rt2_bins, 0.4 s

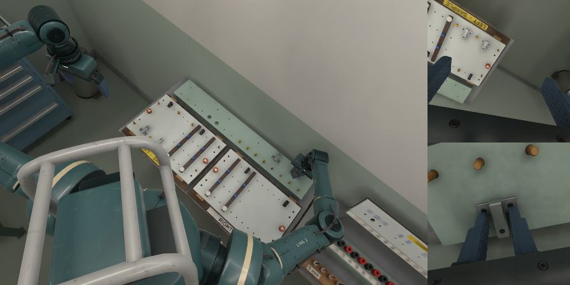R 539 -423 19, 4 -1 -100, 32 95 0, 26. L 339 362 444, 0 0 -100, 0 100 0, 110. Base. Camera 67 -99 1047, 40 8 -91, 39 -92 9

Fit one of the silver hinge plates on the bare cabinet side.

0 128 128 128 128 128 128 255 128 128 128 128 128 128 0 128 128 128
